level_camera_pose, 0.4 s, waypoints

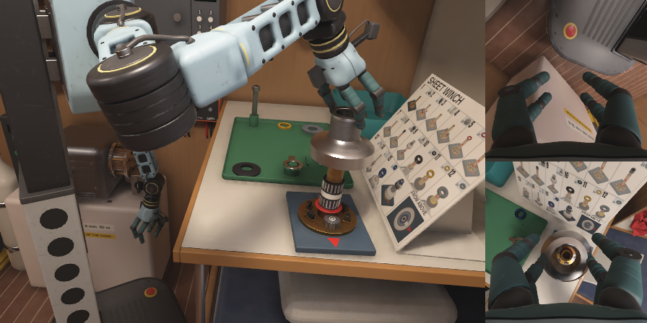R 217 213 630, 50 83 25, 43 1 -90, 75, tips 19 -46 131, 19 45 131, -19 35 135, -19 -35 135. L -320 895 1058, -19 98 -8, -60 -18 -78, 46, tips 19 31 131, 19 -31 131, -19 -31 131, -19 31 131. Base. Camera 1358, 2 47 88, 100 -5 0
R554553407550583525543501410075t500500500i500500500m500500500r500500500 L420724514481598492440482422046t500500500i500500500m500500500r500500500 B500500500

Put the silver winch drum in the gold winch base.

R553584408549584523543500410075t500501500m500484498r500516498 L420724514482598492440483422046i500500501m500500501r500500501
